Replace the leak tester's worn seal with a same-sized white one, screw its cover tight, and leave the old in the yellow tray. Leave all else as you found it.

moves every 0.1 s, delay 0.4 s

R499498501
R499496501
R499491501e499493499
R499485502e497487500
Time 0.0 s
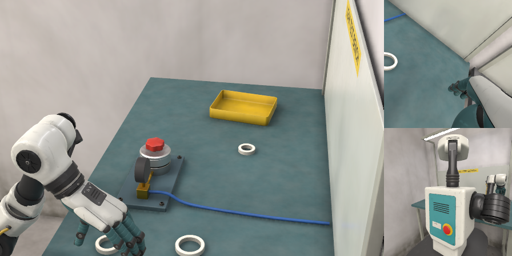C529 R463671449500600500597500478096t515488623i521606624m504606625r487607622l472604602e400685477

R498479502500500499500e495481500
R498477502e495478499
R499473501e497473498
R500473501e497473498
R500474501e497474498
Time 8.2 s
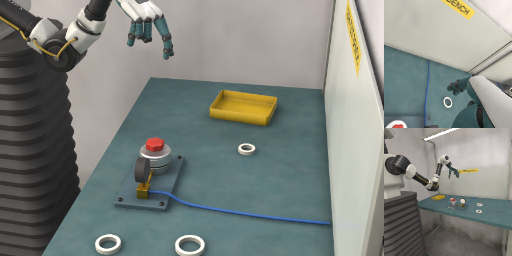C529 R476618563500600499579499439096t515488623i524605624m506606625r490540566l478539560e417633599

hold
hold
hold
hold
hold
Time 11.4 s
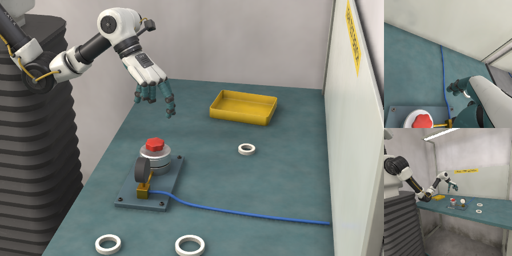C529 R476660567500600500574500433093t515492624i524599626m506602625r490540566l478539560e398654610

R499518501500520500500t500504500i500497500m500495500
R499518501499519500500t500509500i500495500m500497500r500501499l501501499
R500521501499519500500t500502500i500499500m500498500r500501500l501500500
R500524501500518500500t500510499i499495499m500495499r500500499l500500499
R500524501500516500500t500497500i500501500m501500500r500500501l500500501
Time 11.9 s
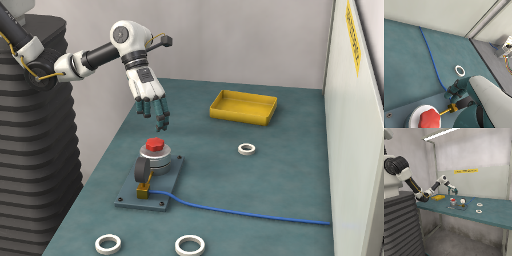C529 R476670567500600501547501412062t515508624i524585625m506586625r490540566l478539560e397655616

R499520501500513500500
R499511502
Rm500501500
Rl500500499
R499498501
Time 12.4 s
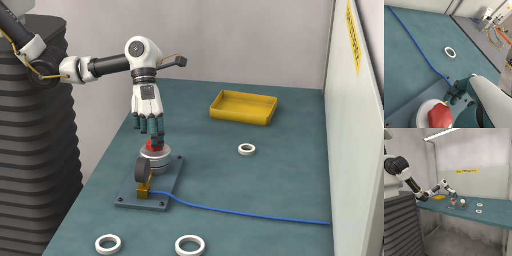C529 R476682567500600500517500401052t515514624i523581625m506582625r490540565l479539560e399654618

Rt500506500i500494500m500494500
Rt500512500i500488500m500488500
Rt500512500i500488500m500488500
Rt500502500i500499500m500499500
Rt501516496i499494498m499494497r500500498l500500498
Rt503531491i498487497m499487495r500500497l501500497
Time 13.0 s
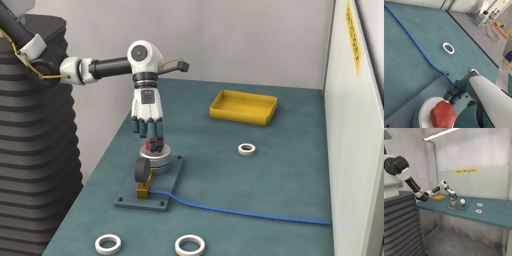C529 R476684567500600500513500401048t515515625i524578626m507579626r490540566l479539559e399653618

R499498502500497500500t503536488i498482496m499483494
R499498501500479500500m500482494r500500497l501501497
R499498500500459500500t503537487i498477495m500478493r500500497
R499498500500448499500l500500498
R499498500500446499500r500500497l500500498
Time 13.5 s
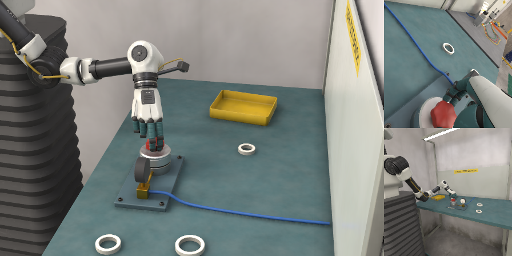C529 R476684567500600500513500401042t515520624i524577625m506577625r490540564l479539557e399653618

R499498501500445499500
R500498501500445500500i497479495m500480494r500501497l500501498
R500499501500445500500
R499499501500446499500
R499499501500446499500t504537487i497481495m500481494r499501498l500501499
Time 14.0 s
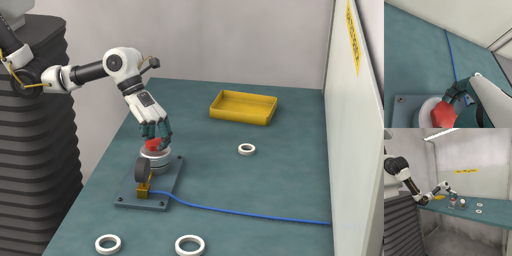C529 R476684567500600500578500437041t515520624i525575625m506576625r490540560l479540554e388660613

R500499501501446500500t504536488
R500499501501446500500
R500499501501446500500t503535488i497482495m499482494r500502499l500500499
R500499501501446500500i497482496
R500499501501449500500
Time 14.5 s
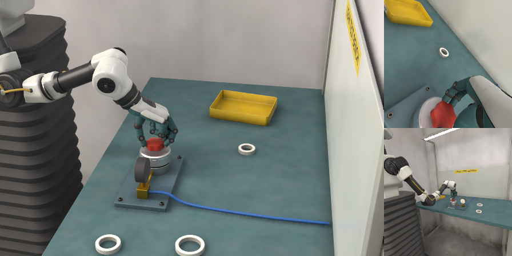C529 R476684567500600499595500530041t515520624i525575625m506576625r490541557l478541552e383657591

R500498501500457500500t502537487i498481495m500482494
R500499501500465500500
R500499501500470500500
R499499502500474500500
R499498502500484500500t501537487i498479495m500481494
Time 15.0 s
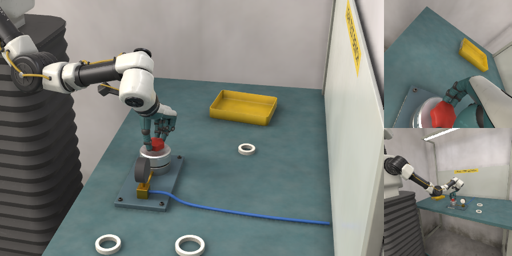C529 R476684567500600500533500594041t516519624i523575625m505576625r490543556l478541551e401641582

hold
hold
Rt500535488i497481495m500482494
R499499502499502501500t500518497i498491499m500491498
R499499502500503501500t501500500i500501500m500500501
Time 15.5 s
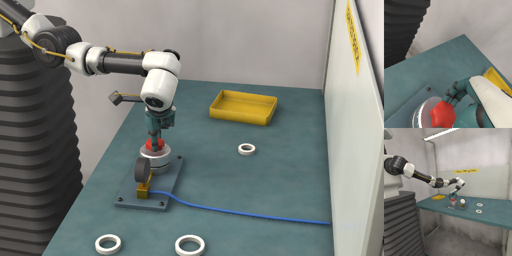C529 R477684567501600500491500600041t516520624i525575625m506576625r490543556l478541551e416625584

R499499502500506500500t501498500i500502500m500502500
R499499501500510500500t501497500i500504500m500504500
R498499501500520500500t500492499i500508500m500508499r500498502l500499502
R498498501500530500500t499492500i499507500m500505500r500499504l500499503
R497498501500536500500t499496500i499502500m500502500r500498507l501498506
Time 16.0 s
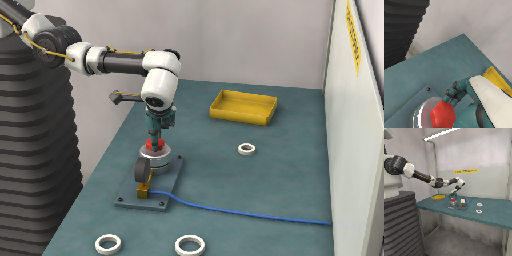C529 R477684567500600500494500600044t516517625i525576625m506577626r490543556l478541551e416625584

R498498501500542500500t499500500l501500504
R498499502500549500500r500500504l501500502
R499499502500554500500i500499500r500500502l500500502
R500499503500555499500t500501500r500500502
R500499503500555499500
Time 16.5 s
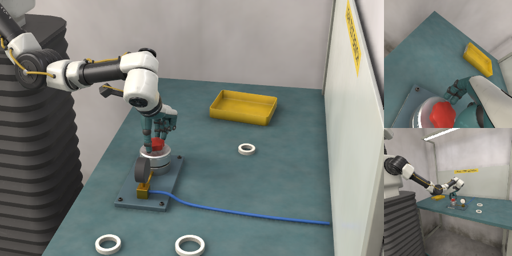C529 R476684567500600500540500592058t515510624i524583625m506583625r490541561l478540555e403639582

R500499502500555500500r500500502l500500502
R500499501500555500500r500499501
R500499501499555500500r500499501
R499499502499555501500l501499501
R500498502499555501500
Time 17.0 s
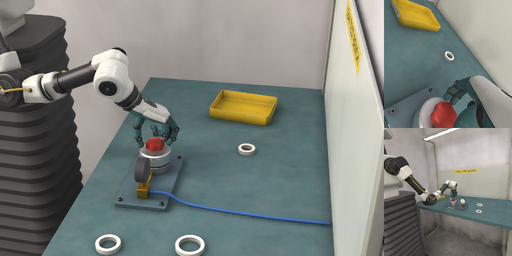C529 R476684567500600500598500520056t515511624i524582625m506582625r490541565l478540558e384656589

R501499502499556501500
R501499501499555501500
R501499501499555501500
R500498501499556501500
R500498502500555502500
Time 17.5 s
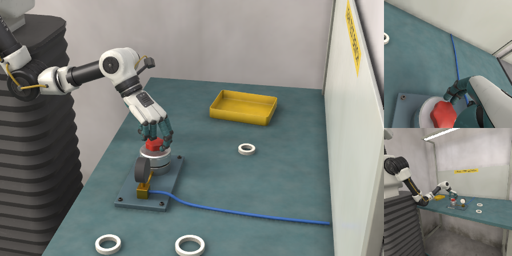C529 R476684567501600501571500430056t515511624i524582625m506582625r490540566l479539560e387660611

R500498502500555502500
R500497501500553501500
R499497501500549501500
R499497501500536501500
R498496501500518501500
